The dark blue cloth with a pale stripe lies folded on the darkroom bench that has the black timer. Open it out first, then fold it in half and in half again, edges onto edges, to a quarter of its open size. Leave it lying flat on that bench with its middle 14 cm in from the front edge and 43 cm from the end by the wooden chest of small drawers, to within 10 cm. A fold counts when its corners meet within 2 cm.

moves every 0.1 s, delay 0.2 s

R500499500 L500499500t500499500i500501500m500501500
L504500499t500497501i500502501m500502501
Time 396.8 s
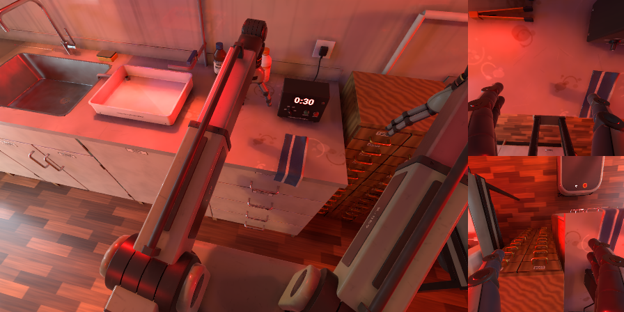C555 R631617350499600500402499519126t500425646i512574647m488574647e617565331 L515637407501600499598499479126t500575645i512426647m488426647e507582383

L510501497t500491503i500507502m500507502
L517503495500501500500t500495500i500505500m500505500
L523504493t500496499i500504499m500504499
L528506492500502500500t500495499i500501499m500501499
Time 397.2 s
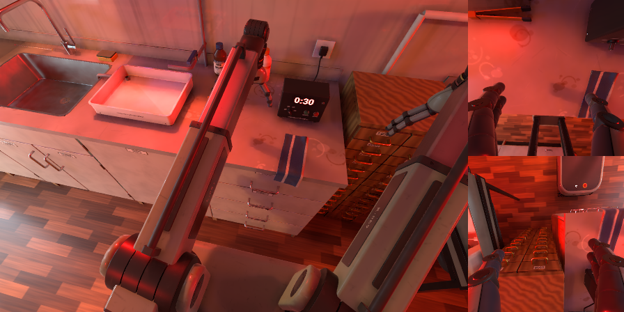C555 R631617350499600500402499519126t500425646i512574647m488574647e617565331 L518637406501600499598499479123t500570647i512430648m488430648e508582383

L531508492t500494501i500505501m500505501
L534510491t500498500i500505500m500505500
L536512491500501500500t500492499i500511499m500511499
L537513490500502500500i500509499m500509499
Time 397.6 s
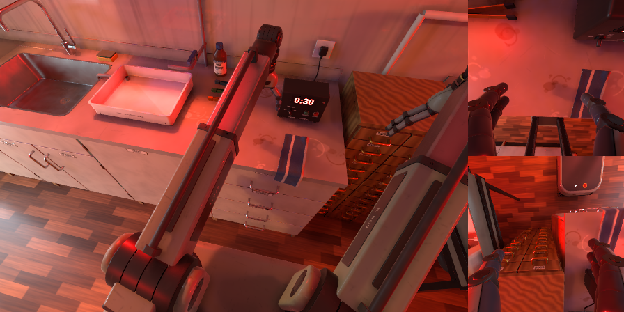C555 R631617350499600500402499519126t500425646i512574647m488574647e617565331 L528639404500600499597499477112t500564647i512434647m488434647e516584381

L537514490t500492499i500510499m500510499
L537515490500502499500t500494500i500512500m500512500
L536517490500502499500t500494500i500512500m500512500
R499499500 L534518491t500494500i500512500m500512500
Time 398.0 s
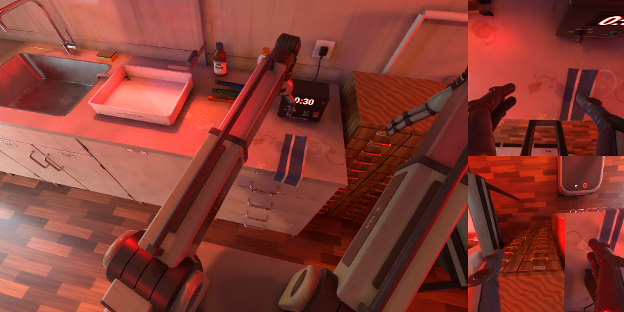C555 R631617350499600500402499519126t500425646i512574647m488574647e617565331 L541644401500600499597500476092t500556646i512446646m488446646e527588379

L531518491500501500500t500493500i500512500m500512500
L528517492500501500500t500492500i500512500m500512500
L525517493t500492500i500506500m500506500
L522516494500501499500t500491500i500505500m500505500
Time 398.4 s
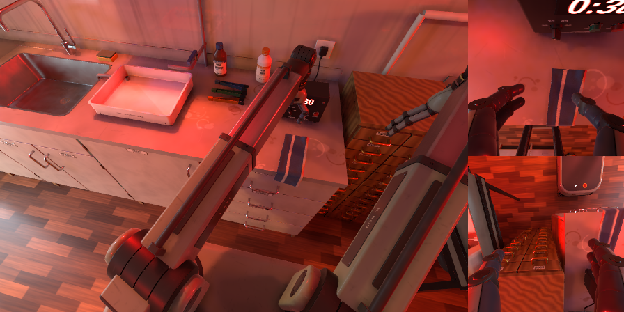C555 R631617350499600500402499519126t500425646i512574647m488574647e617565331 L553651398500600499597500474071t500549646i512461647m488461647e538593376

L518515495t500491500i500505500m500505500
L513510496t500488500
Lt500498500i500503500m500503500
L502501499t500490498i500510498m500510498
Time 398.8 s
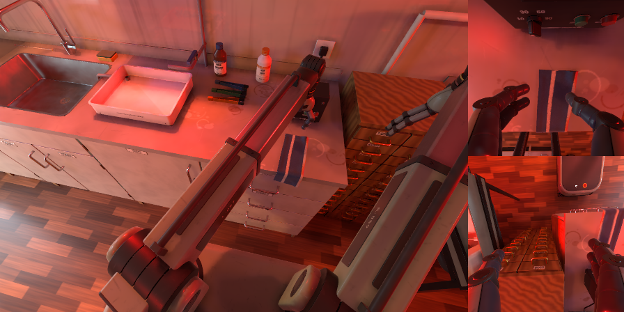C555 R631617350499600500402499519126t500425646i512574647m488574647e617565331 L561657396501600499596499473053t500538646i512468647m488468647e545598375

Lt500496499i500503500m500503500
Lt500488498i500507499m500507499
Lt500500501i500497501m500497501
hold
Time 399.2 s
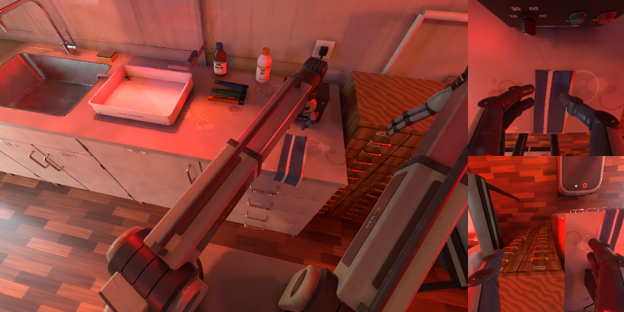C555 R631617350499600500402499519126t500425646i512574647m488574647e617565331 L562658395501600499596499473038t500530645i512474646m488474646e546599374

hold
L498498500
hold
Li500499500m500499500
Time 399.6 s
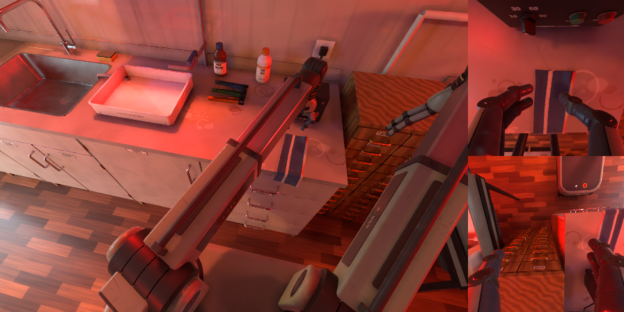C555 R631617350499600500402499519126t500425646i512574647m488574647e617565331 L562658395501600499596499473040t500530646i512472647m488472647e546599374

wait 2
L500502500i500501500m500501500
L501505500500501501500t500499500i500501500m500501500
L502509500t500495499i500503499m500503499
L503512501500500501500t500499500i500501500m500501500
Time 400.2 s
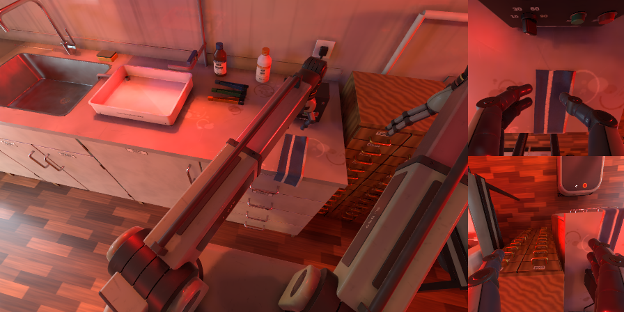C555 R631617350499600500402499519126t500425646i512574647m488574647e617565331 L562658395501600499596499473041t500530646i512471647m488471647e546599374

L503514501500500501500t500496499i500503500m500503500
L503515501501500501500t500499500
L502515500501500501500t500496500
L501515500t500500501i500501500m500501500
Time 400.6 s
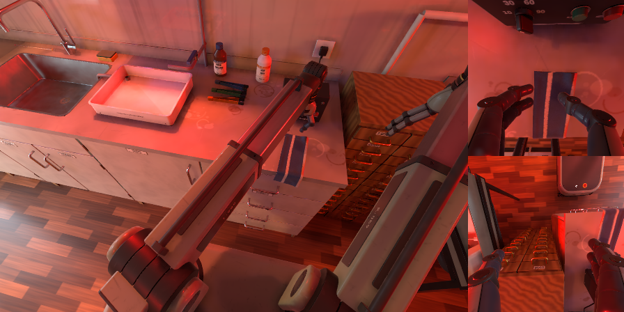C555 R631617350499600500402499519126t500425646i512574647m488574647e617565331 L563662396500600499596500473037t500527645i512473646m488473646e548603375

L500514500500500501500t500501500
L500513500
L500511500
L500510500
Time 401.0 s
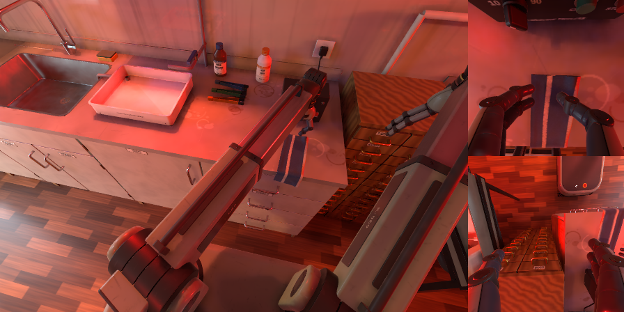C555 R631617350499600500402499519126t500425646i512574647m488574647e617565331 L563668396498600500596501473033t500525646i512475646m488475646e549608375

hold
L499502500
hold
hold
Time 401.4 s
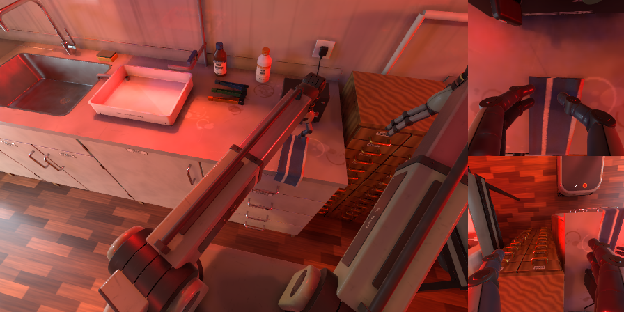C555 R631617350499600500402499519126t500425646i512574647m488574647e617565331 L564672396498600500596502472034t500527645i512475646m488475646e549611375

hold
L500501500
L500502500
L499503500
L499502500
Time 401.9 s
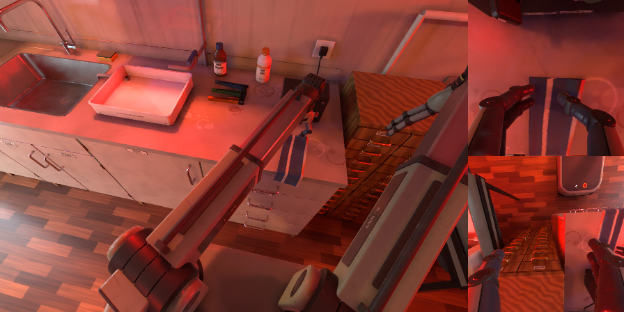C555 R631617350499600500402499519126t500425646i512574647m488574647e617565331 L563672396498600500596502472034t500527645i512475646m488475646e549611375

L499502500
L499502500
L500502500
L500502500
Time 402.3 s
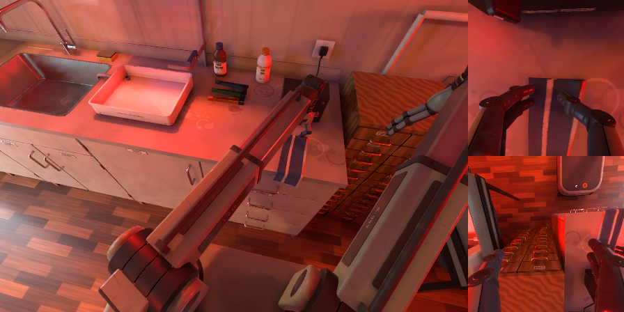C555 R631617350499600500402499519126t500425646i512574647m488574647e617565331 L563673396498600500596502472034t500527645i512475646m488475646e549612375

hold
L499500499
hold
hold
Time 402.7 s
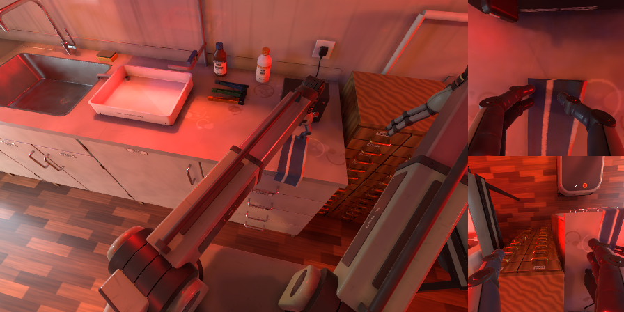C555 R631617350499600500402499519126t500425646i512574647m488574647e617565331 L564674396498600500596502472034t500527645i512475646m488475646e549613375

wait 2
L499501500
hold
L499502500
L500502500
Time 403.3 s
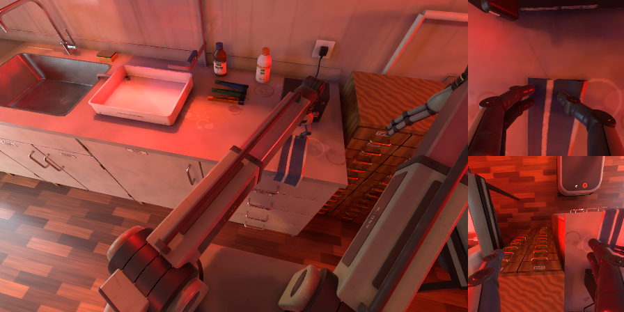C555 R631617350499600500402499519126t500425646i512574647m488574647e617565331 L563674396498600500596502472034t500527645i512475646m488475646e549613375

L500502500
L500502500
L499502500
L499502500
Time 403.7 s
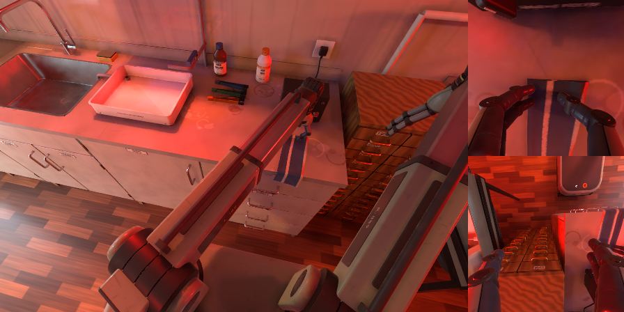C555 R631617350499600500402499519126t500425646i512574647m488574647e617565331 L563675396498600500596502472034t500527645i512475646m488475646e549614375

L499502500
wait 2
Lt500498500i500502500m500502500
L499501500t500492498i500506498m500506498
Lt500486496i500510497m500510497
Lt500487496i500511497m500511497
Lt500488496i500510498m500510498
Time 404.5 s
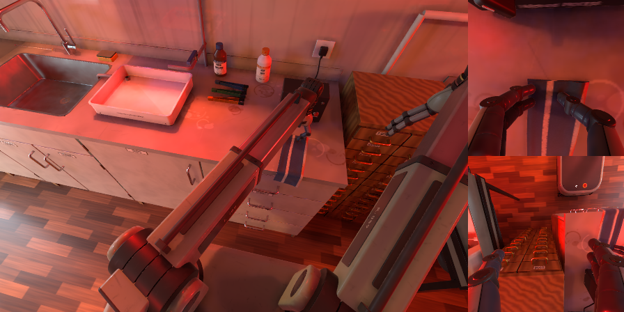C555 R631617350499600501402499519126t500425646i512574647m488574647e617565331 L563676396498600500596502472031t500525645i512477646m488476646e549614375

L500500500t500494499
L500501500t500499501i500502501m500502501
Lt500503503i500499502
L499501500t500504503m500498502
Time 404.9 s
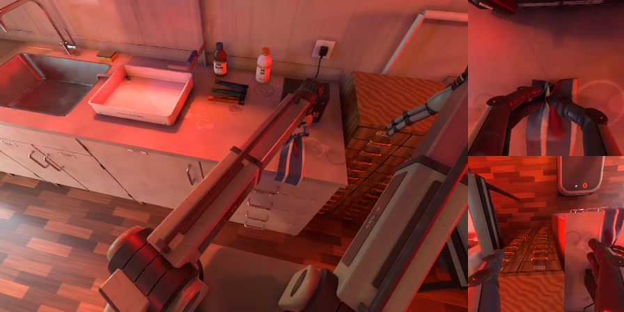C555 R631617350499600500402499519126t500425646i512574647m488574647e617565331 L563676396498600500596502472005t500510640i512488643m488488643e549615375

L499502500t500504502i500498502
hold
L500502500t500504502i500497502m500498502
L500501500m500497502
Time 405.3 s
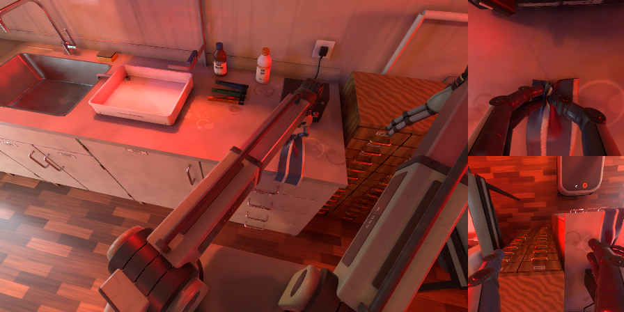C555 R631617350499600501402499519126t500425646i512574647m488574647e617565331 L563676396498600500596502472006t500512643i512489644m488488644e549615375

Lt500505502i500495502m500495502
Lt500507502i500493501m500494501
Lt500507502i500493501m500493501
Lt500507502i500493501m500493501
Lt500507502i500494502
L499501500t500501501i500500501m500501501
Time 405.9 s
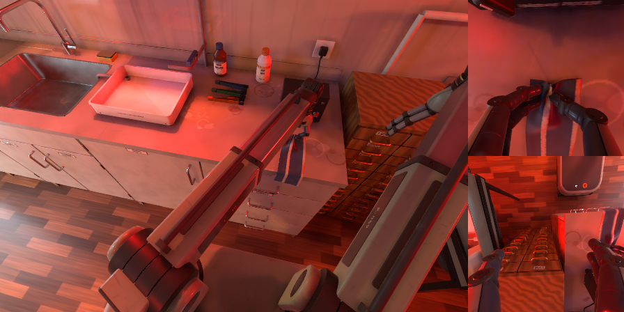C555 R631617350499600501402499519126t500425646i512574647m488574647e617565331 L563676396498600500596502472014t500516644i512484645m488484646e549615375

Lt500496499i500504499m500505499
Lt500491498i500507498m500508498
Lt500491497i500507498m500507498
Lt500491497i500507498m500508498
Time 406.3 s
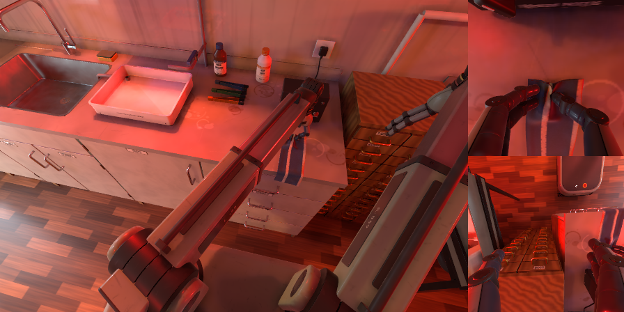C555 R631617350499600501402499519126t500425646i512574647m488574647e617565331 L563676396498600500596502472017t500517644i512482646m488483646e549615375

Lt500495498i500505499m500505499
L500501500t500499500i500502500m500503500
Lt500502502i500500501m500500501
Lt500503502i500498501m500498501
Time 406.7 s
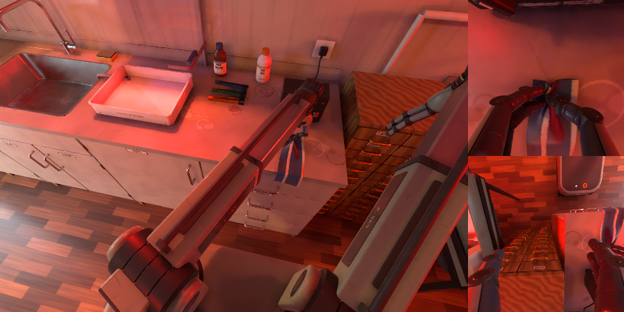C555 R631617350499600500402499519126t500425646i512574647m488574647e617565331 L563676396498600500596502472000t500507641i512490644m488491644e549615375

L500501500t500503502i500498502m500498501
hold
Lm500498501
Lt500499500i500501500m500501500
Lt500496498i500503499m500504499
Lt500491496i500507497m500508497
Lt500488495i500509497m500510497
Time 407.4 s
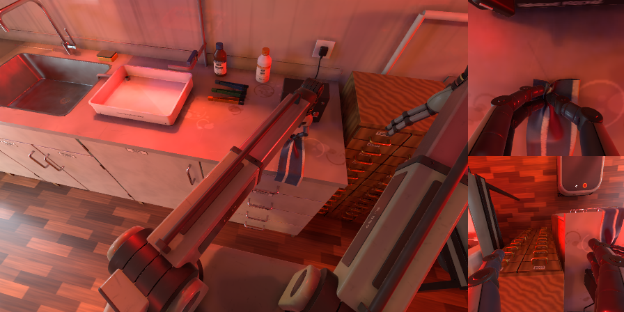C555 R631617350499600501402499519126t500425646i512574647m488574647e617565331 L563676396498600500596502472001t500509643i512490645m488491645e549615375

Lt500485493i500512496m500512495
Lt500484492i500513495m500513495
Lt500484491i500514494m500514494
Lt500484491
hold
Li500514494
hold
L500501500
Lt500483491
hold
L500498500
L499496500m500515493
L499492500i500514493
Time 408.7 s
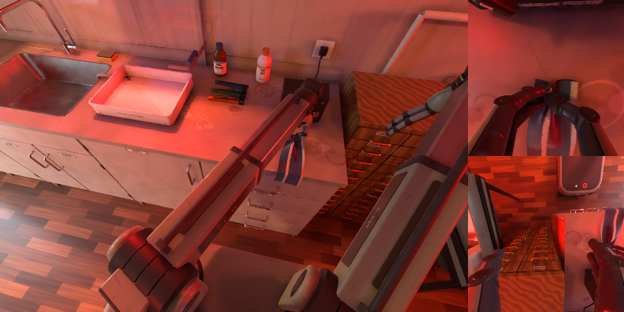C555 R631617350499600501402499519126t500425646i512574647m488574647e617565331 L563676396498600500596502473000t500506643i512493645m488493645e549615375

L499489500t500483490
L499486500
L499484500500499499500
L499483500
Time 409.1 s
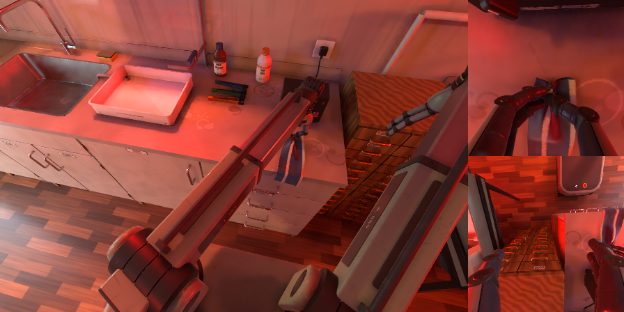C555 R631617350499600500402499519126t500425646i512574647m488574647e617565331 L563674396498600500596502472000t500505643i512493644m488494645e549613375

L498483499500498499500
L497483499500498499500
L496484500
L496486501500499499500
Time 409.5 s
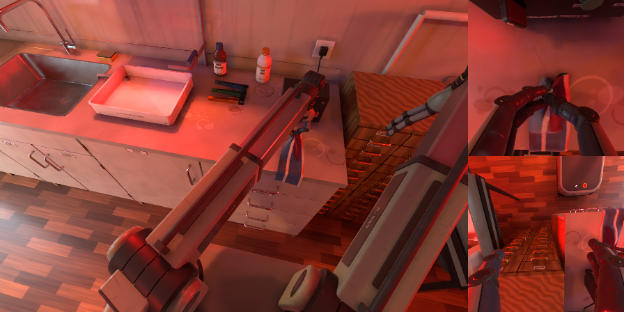C555 R631617350499600500402499519126t500425646i512574647m488574647e617565331 L563668396499600500596501474000t500505643i512493644m488494645e548608374

L496488501500499499500
L497491500
L498494500500499499500
hold
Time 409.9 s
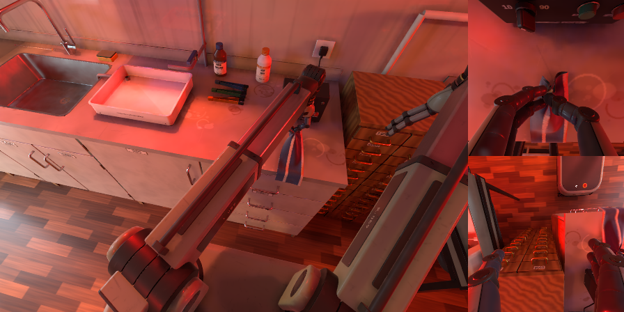C555 R631617350499600500402499519126t500425646i512574647m488574647e617565331 L562663396500600500597500475000t500505643i512493644m488494645e547604374

L499499500
hold
hold
hold
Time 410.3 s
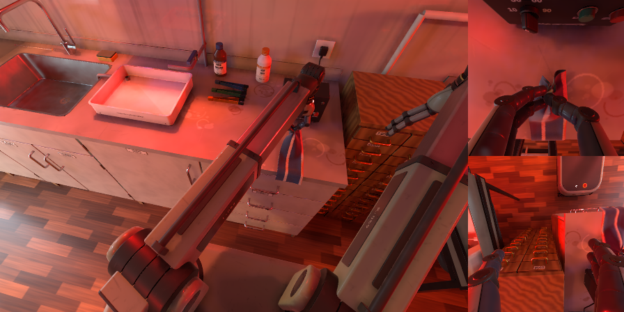C555 R631617350499600500402499519126t500425646i512574647m488574647e617565331 L562662396501600500597499476000t500505643i512493644m488494645e546603374

hold
hold
hold
hold
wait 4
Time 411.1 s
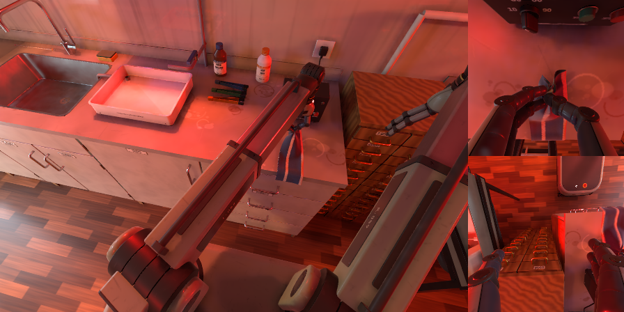C555 R631617350499600500402499519126t500425646i512574647m488574647e617565331 L562662396501600500597499476000t500505643i512493644m488494645e546603374

hold
hold
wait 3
L497495500
L495490500
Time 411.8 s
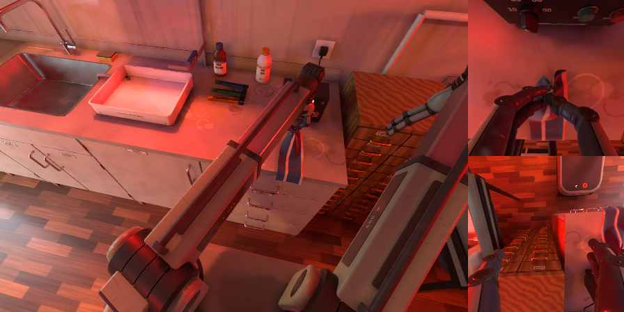C555 R631617350499600500402499519126t500425646i512574647m488574647e617565331 L562662396501600500597499476000t500505643i512493644m488494645e546603374

L493486500501499500500
L492484499
L491484499502499499500
L490483499
